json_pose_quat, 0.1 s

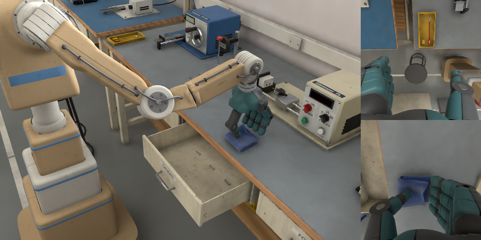R 610 -458 195, 10 0 -99, 99 3 10, 50, tips 0 -39 180, 43 36 183, 14 36 183, -14 36 183, -43 36 183. L 474 700 461, 3 0 -100, 0 -100 0, 156, tips 0 97 180, 43 -93 183, 14 -93 183, -14 -93 183, -43 -93 183. Camera -115 -1193 942, 42 70 -58, 86 -52 0
{"right": {"position": [0.610, -0.458, 0.195], "rotation": [0.037, 0.696, 0.717, 0.035], "gripper": 0.050, "thumb": [0.000, -0.039, 0.180], "index": [0.043, 0.036, 0.183], "middle": [0.014, 0.036, 0.183], "ring": [-0.014, 0.036, 0.183], "little": [-0.043, 0.036, 0.183]}, "left": {"position": [0.474, 0.700, 0.461], "rotation": [0.001, -1.000, 0.001, -0.015], "gripper": 0.156, "thumb": [0.000, 0.097, 0.180], "index": [0.043, -0.093, 0.183], "middle": [0.014, -0.093, 0.183], "ring": [-0.014, -0.093, 0.183], "little": [-0.043, -0.093, 0.183]}}

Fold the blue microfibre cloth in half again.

{"right": {"position": [0.626, -0.457, 0.198], "gripper": 0.051, "thumb": [0.000, -0.040, 0.180], "middle": [0.014, 0.037, 0.183], "ring": [-0.014, 0.037, 0.183]}}
